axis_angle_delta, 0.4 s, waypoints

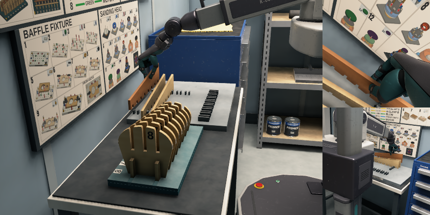R 696 -19 126, 0 0 -100, 99 -11 0, 4, tips 16 38 121, 23 57 122, 6 56 123, -8 28 65, -17 31 56. Base. Camera 418 1342 518, 15 -92 -36, -99 -15 -4

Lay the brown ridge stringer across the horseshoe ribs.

position: 0.4 -0.1 5.8; gripper: 0.0; thumb: 0.2 1.9 -0.8; index: -0.1 -0.8 -0.2; middle: 0.0 -1.2 -0.6; ring: 0.0 0.0 -0.1; little: 0.0 0.0 0.1
base: 0.0 0.0 0.0
